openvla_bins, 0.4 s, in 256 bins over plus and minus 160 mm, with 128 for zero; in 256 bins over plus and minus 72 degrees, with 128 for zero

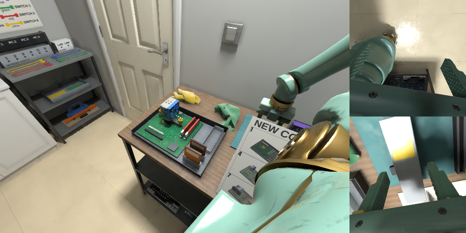R 375 47 615, 0 73 68, 80 41 -44, 59. L -495 464 13, -1 73 68, -66 -51 55, 110. Base. Head -41 43. Camera 567, 0 -73 -68

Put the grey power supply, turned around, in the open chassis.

127 148 145 128 128 128 123 128 128 128 128 128 128 255 128 128 128 128 128
